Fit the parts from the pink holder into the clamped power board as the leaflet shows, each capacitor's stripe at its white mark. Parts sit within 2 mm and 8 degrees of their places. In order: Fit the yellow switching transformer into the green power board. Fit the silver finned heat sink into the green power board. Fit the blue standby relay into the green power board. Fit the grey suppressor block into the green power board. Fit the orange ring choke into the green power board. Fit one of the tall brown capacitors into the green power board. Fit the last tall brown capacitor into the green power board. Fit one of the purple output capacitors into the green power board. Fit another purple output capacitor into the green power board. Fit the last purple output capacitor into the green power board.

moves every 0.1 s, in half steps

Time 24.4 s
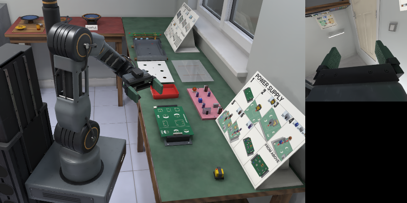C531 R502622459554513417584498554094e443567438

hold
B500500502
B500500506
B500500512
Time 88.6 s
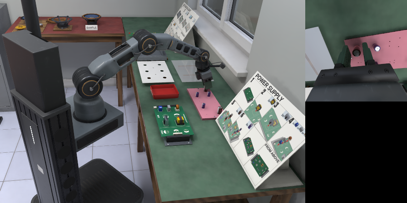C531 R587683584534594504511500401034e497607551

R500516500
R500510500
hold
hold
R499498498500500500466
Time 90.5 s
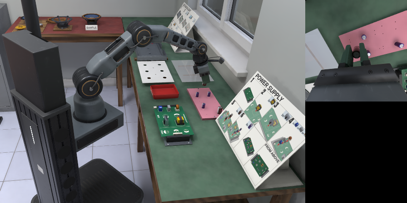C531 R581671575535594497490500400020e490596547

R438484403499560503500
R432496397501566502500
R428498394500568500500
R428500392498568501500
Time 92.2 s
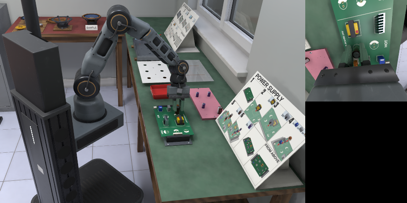C531 R537677515503594466401499489020e470575526

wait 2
R500502500
R501506502500498500500
R503510501
R502510499
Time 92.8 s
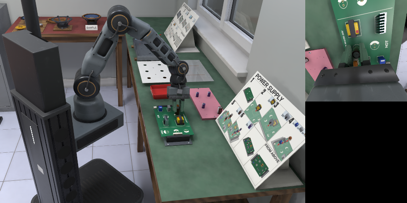C531 R537678515503594466401499488020e471576526

R500510500
R500510500
R500508500
R500504500
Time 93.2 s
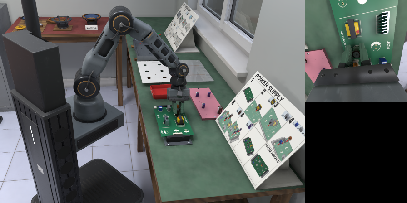C531 R537680515503594466401499488020e472576526

hold
hold
R500502500500500500515
R500502500500500500508
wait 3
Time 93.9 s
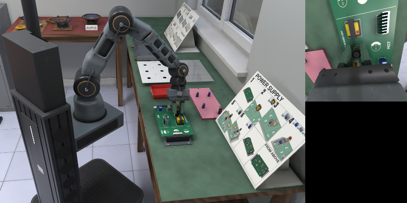C531 R537680515504594466401500488027e472576526

hold
hold
hold
R498490501
R500478500
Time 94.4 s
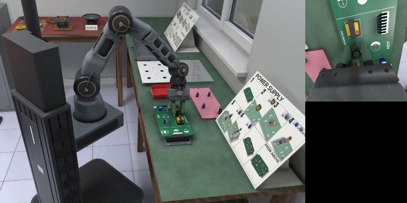C531 R537679515504594466401499488028e471576526

R510462503500496500500
R525452506500490500500
R552456514500480500500
R577468519500470500500
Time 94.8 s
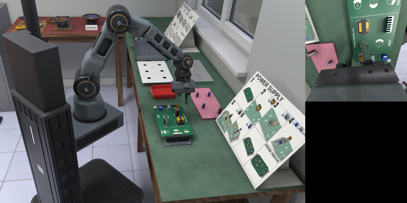C531 R545670517508594467403500477028e470575526

R600484526500460500500
R614494529500452500505
R622500533500450500500
R624502532500450500500
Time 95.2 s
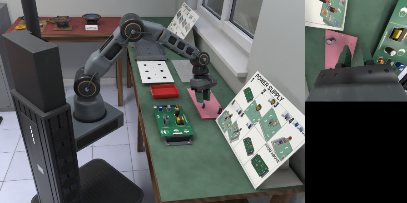C531 R567668522516594470414499449031e483584528

R615504531502452499500
R603510527502458499500
R579524519499468498500
R553538513499478498500
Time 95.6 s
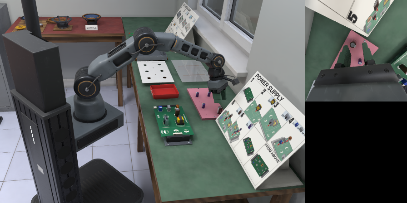C531 R590672527525594477435499424033e496598530

R526536508
R509526501501496497500
R502512499
R499504498500500500500
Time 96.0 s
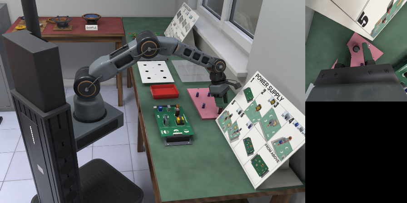C531 R593677528526594479438500422033e499602530

hold
R500500500
R500502500
R501510502
R503522501
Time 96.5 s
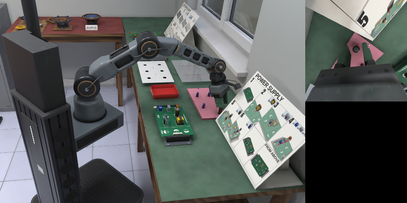C531 R593678528526594479437500422033e500603530

R503530501
R502532499
R500526500
R500516500
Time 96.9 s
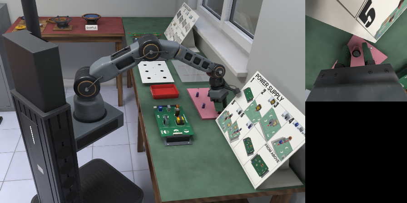C531 R593684528526594479437499422033e501605531

R500508500
hold
hold
R500500500500500500467
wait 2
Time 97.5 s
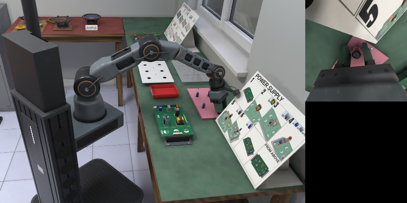C531 R593685528526594479437500422033e502606531

hold
hold
hold
hold
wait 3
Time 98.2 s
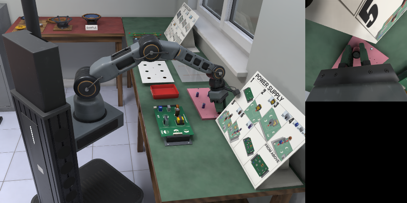C531 R593685528526594479437500422020e502606531

R498490501
R498476501
R496456499500498500500
R489440498500492500500
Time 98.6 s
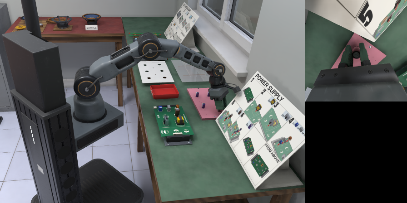C531 R593680528526594479438500422020e500603531

R470434494500480500500
R450436490500466500500
R427454486500450500500
R409472483500438500500
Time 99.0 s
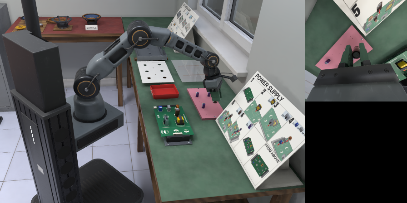C531 R585668527530594484454500411020e488588527

R400488481501434502500
R398498481501432502500
R398502481500430500500
R396502482500430500500
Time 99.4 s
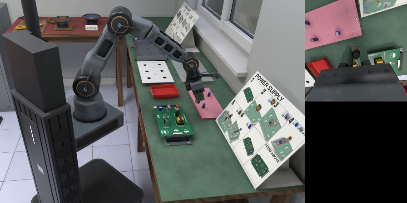C531 R563666523534594501503500400020e469575522

R395502480501432502500
R395502480501432502500
R400506482501434502500
R407514484499438503500
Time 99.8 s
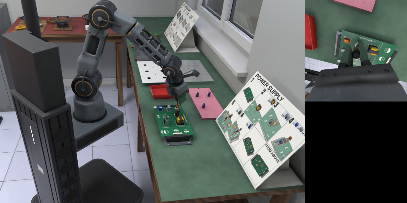C531 R537666519528594520557500418020e454569519

R427530486499450503500
R447546489501464502500
R470548494501480502500
R489538498500492500500
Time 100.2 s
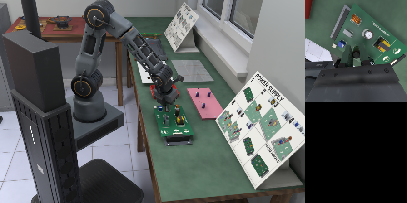C531 R525674517521594527578501437020e453569518

R497520499
R500508500
hold
hold
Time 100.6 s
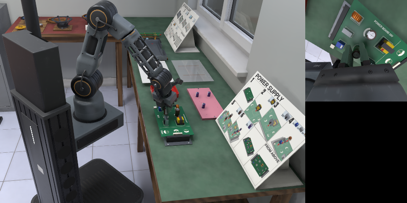C531 R524677517521594527578501437020e455570517

hold
R500502500
R501506497
R501508497498502501500
R499510498
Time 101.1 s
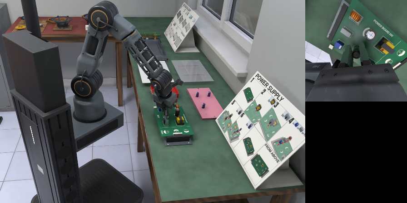C531 R525678517521594526577500437020e456570517

R498512501
R500512500
R502508499
hold
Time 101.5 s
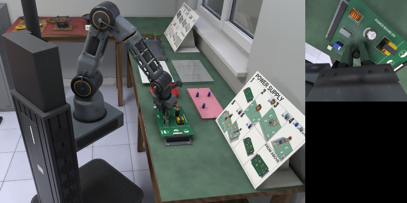C531 R524680517521594526578500437020e458570517

R500502500
hold
hold
R500502500500500500514
R500502500500500500508
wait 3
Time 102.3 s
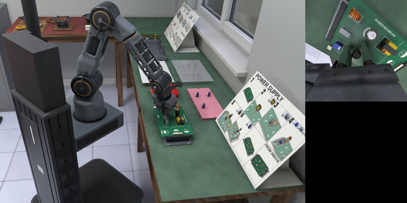C531 R524680517521594526577500437028e458570517

hold
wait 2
R500490500
R500480500
R501466504500508500500
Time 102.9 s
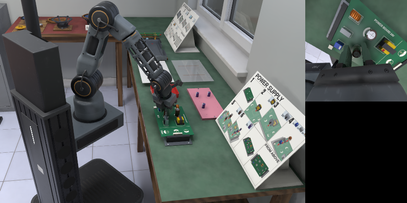C531 R524679517521594526577500437028e456570517

R506460511500516500500
R516466520500530500500
R526480527500542500500
R542492534501554502500
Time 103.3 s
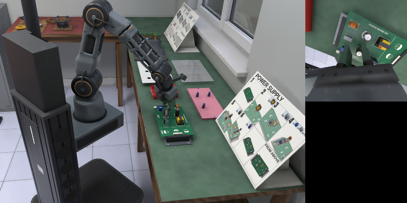C531 R527672520525594522565500424028e451569520

R556498539501562502500
R569500544500566500500
R579498542500566500500
R594498543501566502500
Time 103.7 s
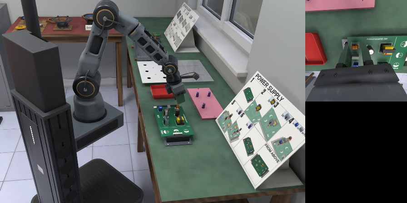C531 R542671529532595506519500402028e460571524

R607500545501566502500
R611504543500562500500
R607506538499558498500
R587520531502544499500
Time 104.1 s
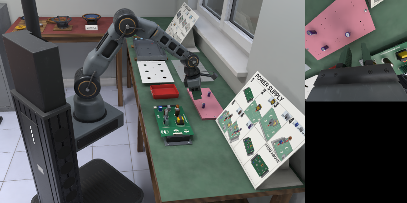C531 R566672538530595491473499404028e479581530

R562534520502530499500
R535534509500516500500
R511526502500506500500
R500514500
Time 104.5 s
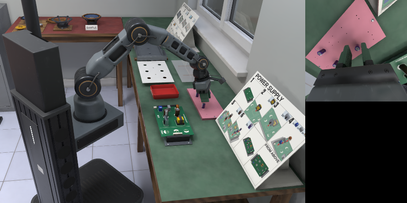C531 R575679541528595487460499408028e488589533

hold
hold
hold
R500508500
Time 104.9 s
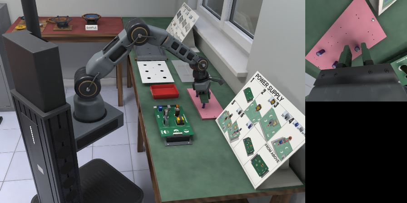C531 R575679541529595487460500409028e488589533

R499520498
R499526498
R500528500
R500522500
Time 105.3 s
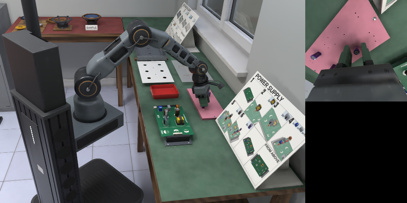C531 R575685540528595487460500409028e490591534

R500514500
R500506500
hold
R500500500
R500500500500500500472
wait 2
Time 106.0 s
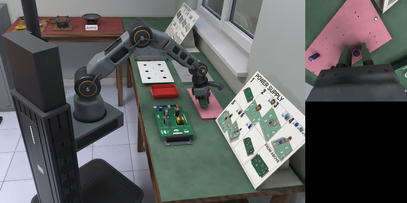C531 R575686540528595487460500409028e491592534

hold
hold
hold
hold
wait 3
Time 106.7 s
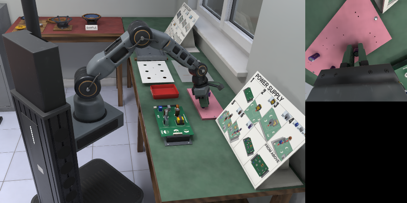C531 R575686540528595487460500409014e491592534

R500492500
R499480498
R496462495500496500500
R492450488500490500500
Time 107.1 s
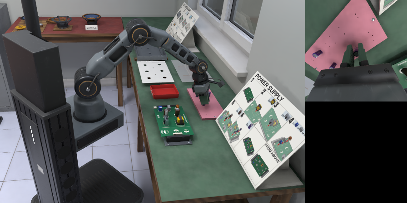C531 R575680540529595488462500408014e489590533

R485452476500478500500
R479462459500464500500
R471478442500450500500
R463490432500442500500
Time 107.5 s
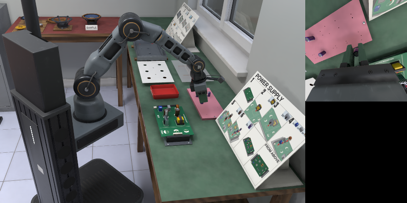C531 R569674530531595497491500400014e481583527

R459498427500436500500
R457500428500434500500
R457500428500434500500
R457500426498434501500
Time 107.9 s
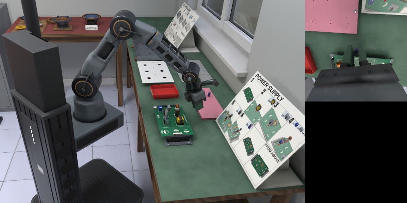C531 R559673514529595513539501408014e475578518

R457500426498434501500
R457502426498434501500
R459502427498436501500
R459502432500438500500
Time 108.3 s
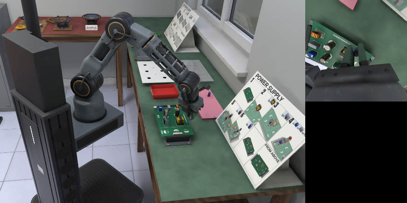C531 R550673498520595525577500437014e473578510

R465506443500448500500
R473512454498462501500
R486520473498476501500
R493526487498488501500
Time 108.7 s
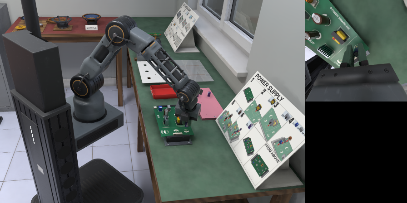C531 R544677490513595529591500458014e474580505

R496518495
R499508498500498500500
hold
hold
